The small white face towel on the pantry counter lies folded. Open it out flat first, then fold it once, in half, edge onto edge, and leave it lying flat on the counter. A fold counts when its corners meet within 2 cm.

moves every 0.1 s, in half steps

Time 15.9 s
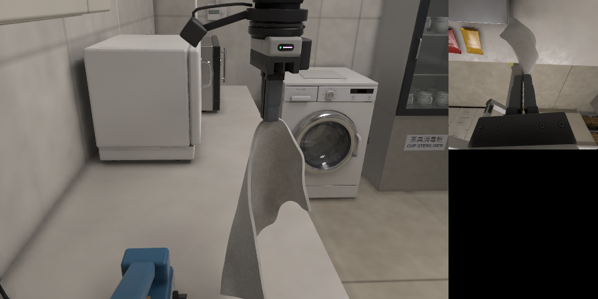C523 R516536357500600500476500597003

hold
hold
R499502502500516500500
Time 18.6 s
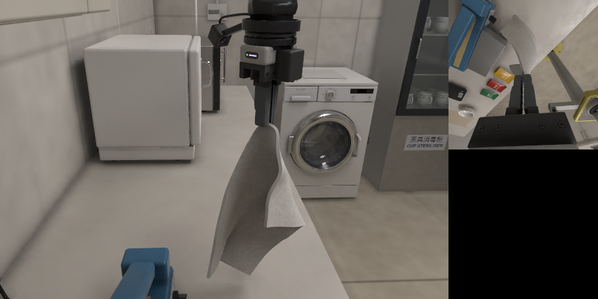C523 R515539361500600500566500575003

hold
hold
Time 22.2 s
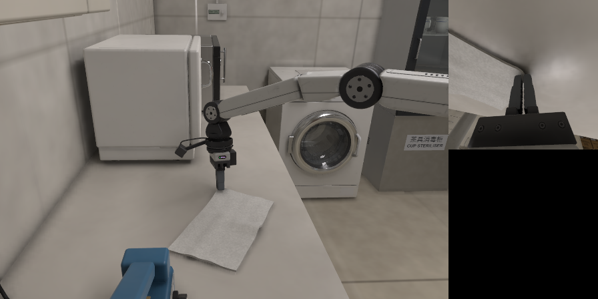C523 R498613446504598483477517596003

hold
R500498500500500500540
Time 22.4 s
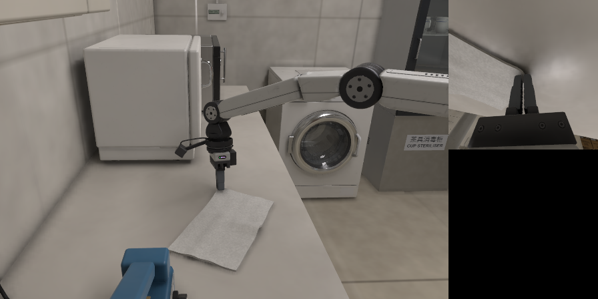C523 R498613446504599483477517596007

R500498500500500500540
R500500500500500500536
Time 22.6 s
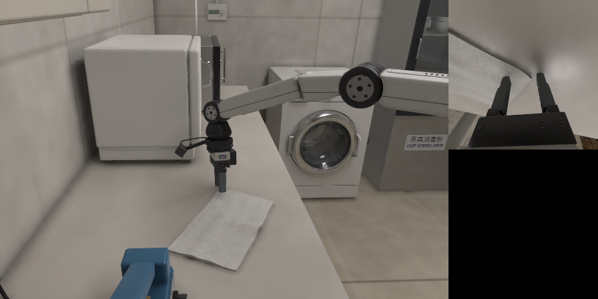C523 R499613446504599483477517596043

hold
hold
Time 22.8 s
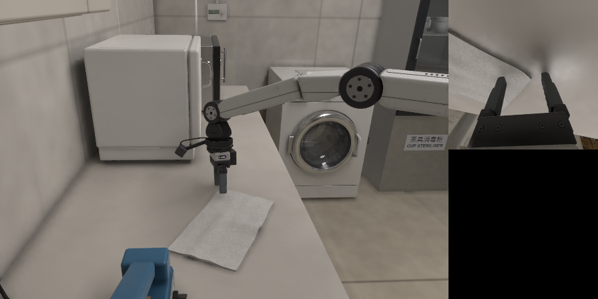C523 R498613446504599483477517596054

hold
R499490502504500500500
R497472505512500502500
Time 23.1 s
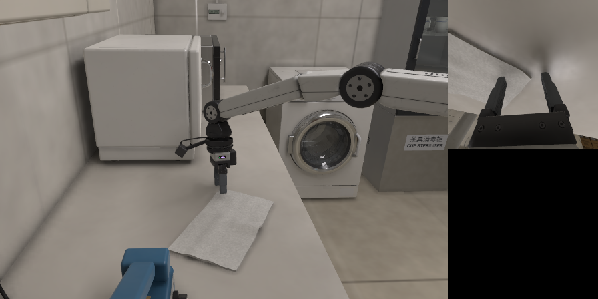C523 R498612446504599484477516596054

R502456505518504505500
R508448502522512505500
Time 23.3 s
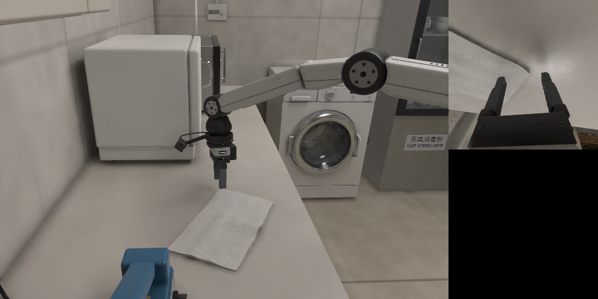C523 R498609447503599489477511597054

R519456494519524503500
R535472482511540501500
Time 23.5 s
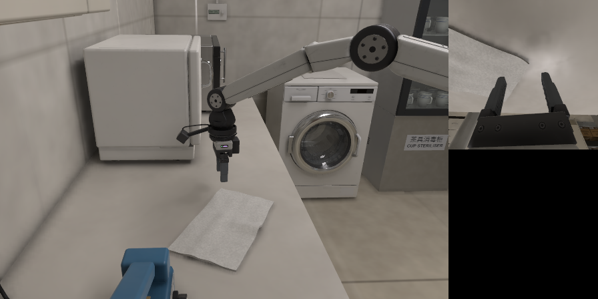C523 R500603446500600498485502599054

R546488473504552500500
R551494468503558499500
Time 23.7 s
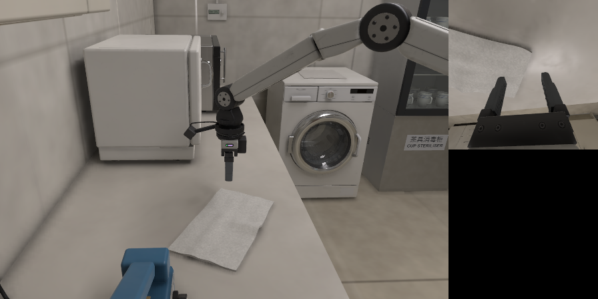C523 R505601444500600500504500600054

R548498469500556500500
R541498474500548500500
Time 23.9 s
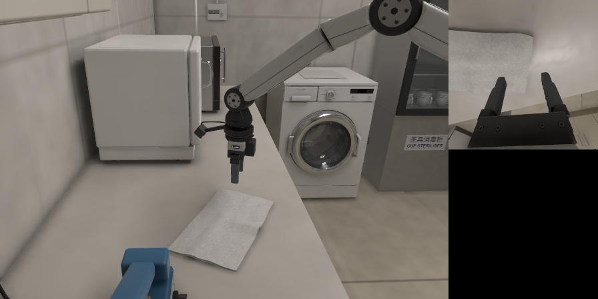C523 R509601441500600500520500598054

R527498483498532499500
R511498492498514499500
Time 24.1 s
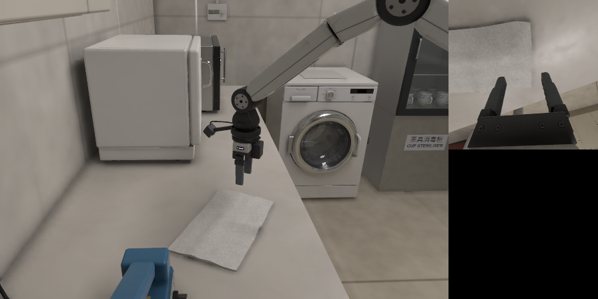C523 R513601438500600500537500593054

R503500499
hold
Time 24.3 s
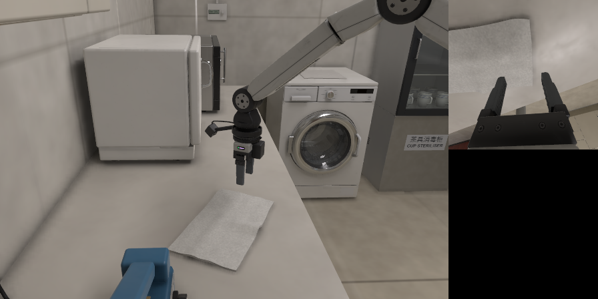C523 R514601438500600500538500592054

hold
R499522497497500501500
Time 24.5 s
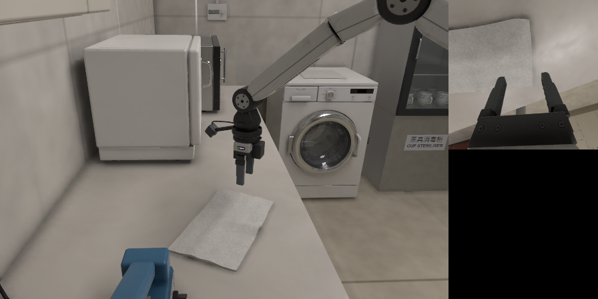C523 R514601438500600500538500592054

R497546496496500503500
R499556497496500503500
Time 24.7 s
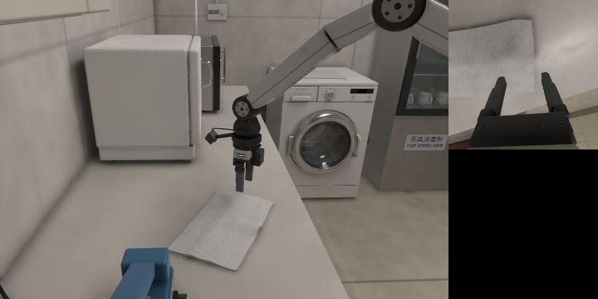C523 R513607438499600498538502592054

R498552499497500501500
R500544500
